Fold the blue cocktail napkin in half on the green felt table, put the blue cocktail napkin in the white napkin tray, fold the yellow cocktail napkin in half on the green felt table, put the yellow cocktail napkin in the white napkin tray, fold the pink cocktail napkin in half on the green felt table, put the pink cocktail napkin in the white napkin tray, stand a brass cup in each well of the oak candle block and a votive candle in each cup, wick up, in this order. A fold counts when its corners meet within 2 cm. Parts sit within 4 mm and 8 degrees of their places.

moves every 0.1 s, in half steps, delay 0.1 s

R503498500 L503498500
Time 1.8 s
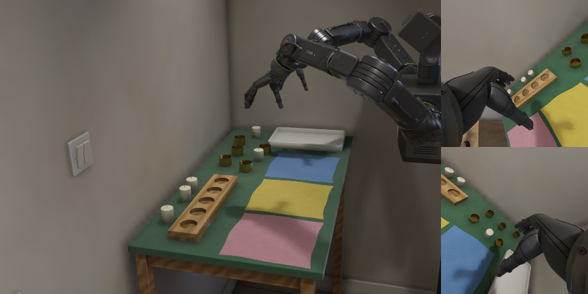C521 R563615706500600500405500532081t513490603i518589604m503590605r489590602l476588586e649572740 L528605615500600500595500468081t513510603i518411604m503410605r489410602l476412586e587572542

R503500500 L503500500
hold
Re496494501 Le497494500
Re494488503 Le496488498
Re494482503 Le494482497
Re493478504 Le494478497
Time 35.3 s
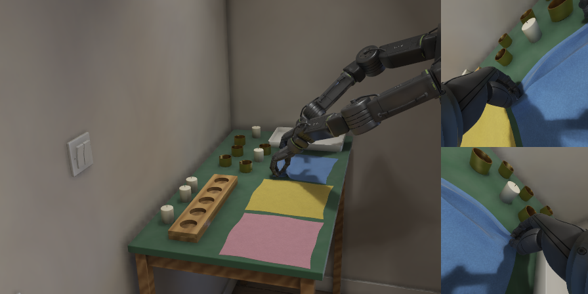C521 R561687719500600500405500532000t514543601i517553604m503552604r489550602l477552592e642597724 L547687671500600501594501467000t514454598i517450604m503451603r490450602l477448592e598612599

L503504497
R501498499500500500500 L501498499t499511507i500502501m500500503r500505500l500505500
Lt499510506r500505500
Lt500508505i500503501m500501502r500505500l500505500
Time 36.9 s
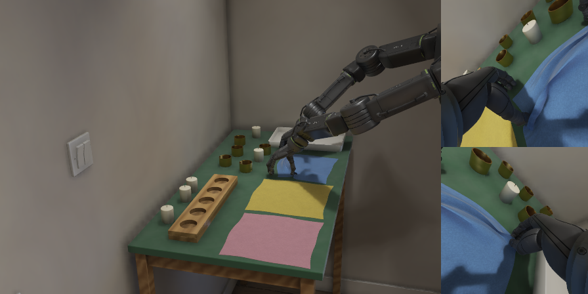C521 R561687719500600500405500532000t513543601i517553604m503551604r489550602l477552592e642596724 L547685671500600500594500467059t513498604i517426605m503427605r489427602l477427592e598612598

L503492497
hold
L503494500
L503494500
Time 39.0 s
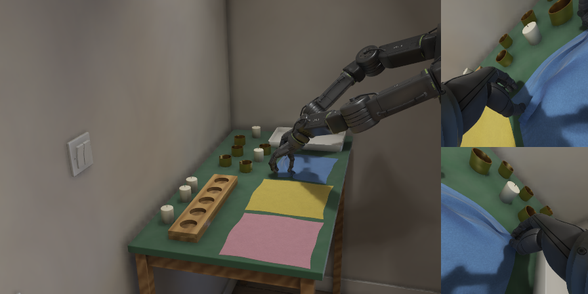C521 R561687719500600500405500532000t513543601i517553604m503551604r489550602l477552592e642596724 L549684672503600499596497471032t513481604i517438605m503435605r489438602l477435592e598611600

L506502500499494496500t500491499i500504500m500501500r500504500l500505500
L506502500499494496500t500500501i500501500m500501500r500501500l500501500
Lt500502500r500499500
L504500499m500501500
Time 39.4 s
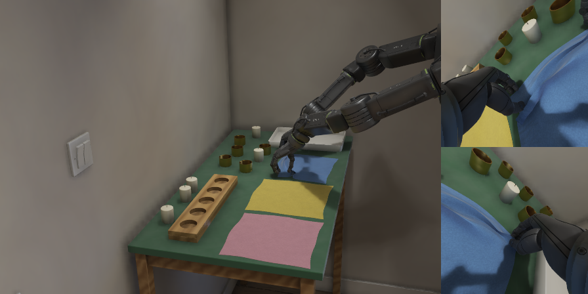C521 R561687719500600500405500532000t513543601i517553604m503551604r489550602l477552592e642596724 L550685672506600499596494474025t513478604i517441605m503439605r489441602l477439592e599611602

L504498499499498499500t500502500i500499500l500499500
L503498497
hold
hold
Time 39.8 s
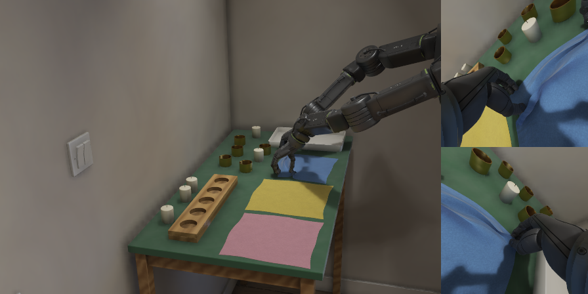C521 R561687719500600500405500532000t513543601i517553604m503551604r489550602l477552592e642596724 L550685673507600498597493476030t513482604i517440605m503439605r489439602l477438592e600611603

hold
L502500496
L502504496
L503506497
L503506497
L503506497
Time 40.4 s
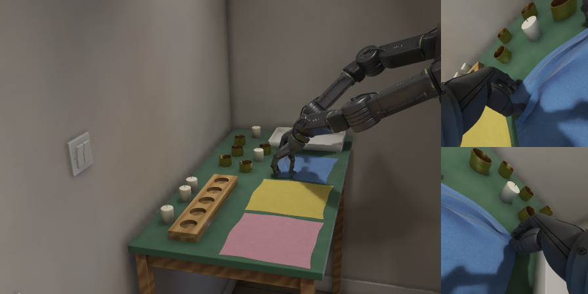C521 R561687719500600500405500532000t513543601i517553604m503551604r489550602l477552592e642596724 L550686672507600498597493476030t513482604i517439605m503439605r489439602l477437592e600611603

L504506496503500500500
hold
L503498497500500500500
Rm501494498
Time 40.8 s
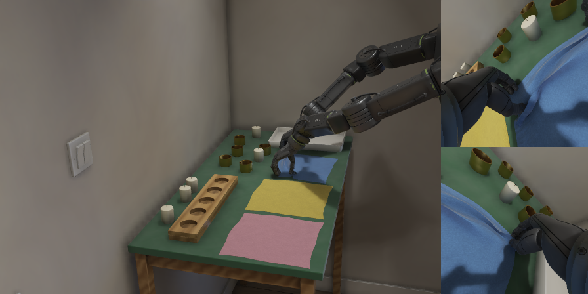C521 R561687719500600500405500532000t513543601i517553604m503551604r489550602l477552592e642596724 L550686672507600499597493476030t513482604i517440605m503439605r489439602l477437592e600612603

hold
Rl500499500
Li501500501
hold
Lt500502500i501497500m501497500r500498500l500497500
Rr500499500 L500500497t500508500i501490500m500492500r500492500l500492500
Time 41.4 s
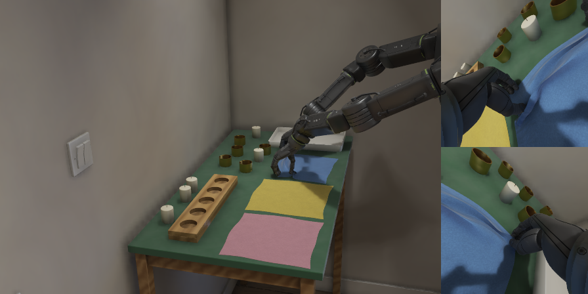C521 R561687719500600500405500532000t514543601i517553604m503551604r489550602l477551592e642596724 L550686672507600498597493476030t513482604i518440606m503439605r489439602l477437592e600612603

L497500500501502501500t500513500i500483499m500487500r500488500l501489500
L494500500i500482499m500488500r500489500
L493502498i500484499m500490500
L493500498501502501500i500496500
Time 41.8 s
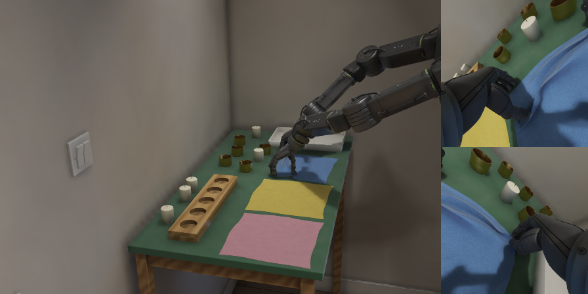C521 R561687719500600500405500532000t514543601i517553604m503551604r489549602l477551592e642596724 L550686673506600498597494475056t513494605i518423605m503428605r489427602l477426592e600612604

L492500497i500504500
L492500497501502501500i499506501
L490500498m500496500
L493502498501502501500i500502500
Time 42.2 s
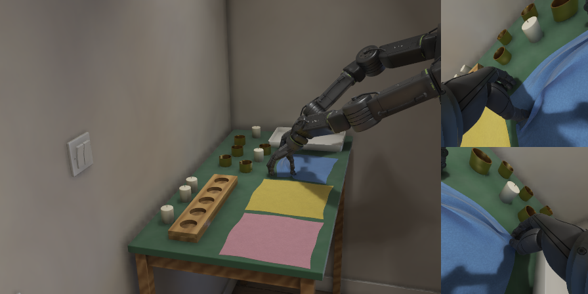C521 R561687719500600500405500532000t514543601i517553604m503551604r489549602l477551592e642596724 L548686673505600499596495474058t513495604i518424605m504426605r489425602l478426592e601612605

L493502498i500501500
L493502498500502503500
L493500498i500498500m500499501
L490500498500502503500i500496500
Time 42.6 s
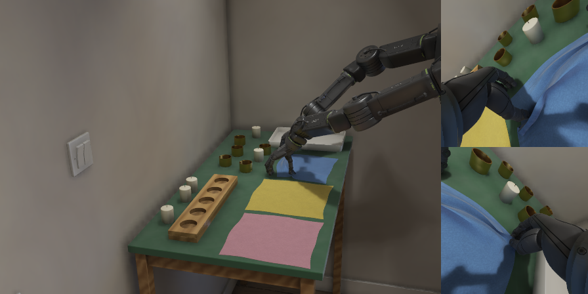C521 R561687719500600500405500532000t514543601i517553604m503551604r489549602l477551592e642596724 L547686673504600499596496473056t513495604i518429605m504424605r489425602l478426592e601612606

L490500498i500495500
L494500497501500501500m499499501
Li500499500
Li500501500m499497501
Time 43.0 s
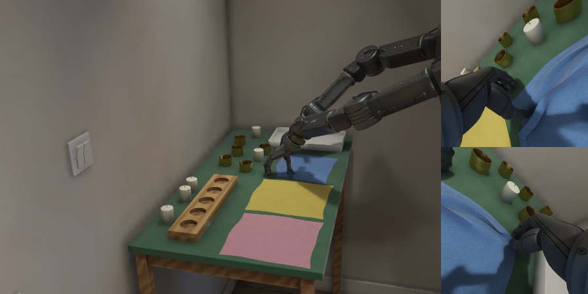C521 R561687719500600500405500532000t514543601i517553604m503551604r489549602l477551592e642596724 L545686674503600499596497473057t513495604i518425605m503427605r489425602l478426592e602611607

hold
Lm500496500
hold
L502498496t500495500i500505500m500503500r500505500l499503500
L503498494500498500500m500504500
L506498495501496501500
L509496495501494501500t500493500i500503500r500502500
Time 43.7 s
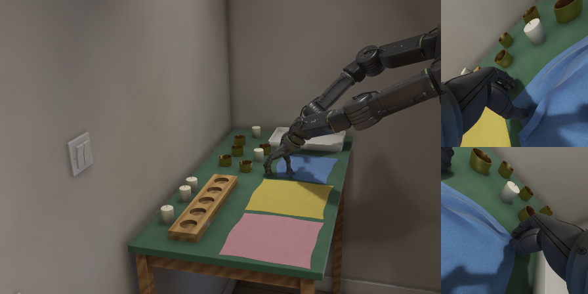C521 R561687719500600500405500532000t514543601i517553604m503551604r489549602l477551592e642596724 L545686674503600500596497473051t513492604i518429605m503428605r489429602l477428592e602611607

L512494495500494503500t501485498i500507499m500505499
L513494496500492503500t500501500i500501500m500501500
L514496495500492503500t500505500i500498500
L516498496501492501500
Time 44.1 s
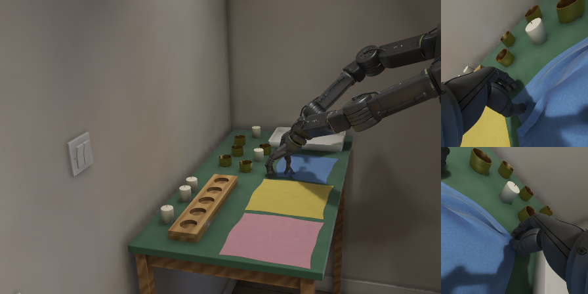C521 R561687719500600500405500532000t514543601i517553604m503551604r489549602l477551592e642596724 L546686673501600500597499476036t513482604i518435605m503433605r489431602l477429592e601612605

L514500495
L514500495500496500500
L512500495500496500500
hold
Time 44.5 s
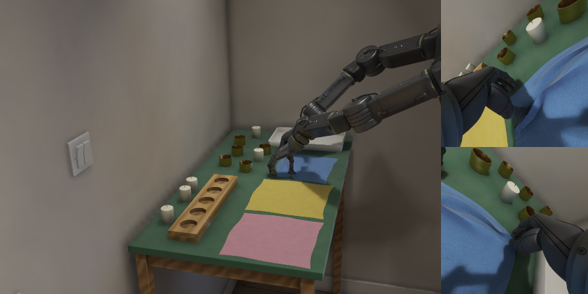C521 R561687719500600500405500532000t514543601i517553604m503551604r489549602l477551592e642596724 L548686673501600500598499480046t513490604i518431605m503431605r489431602l477429592e601613604

hold
hold
hold
L501500499
L501502499500500503500
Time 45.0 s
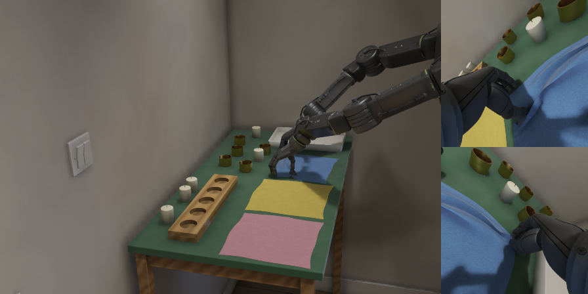C521 R561687719500600500405500532000t514543601i517553604m503551604r489549602l477551592e642596724 L549686673501600500598499481046t513490604i518431605m503431605r489431602l477429592e601613604

hold
L501502499
hold
L502498496
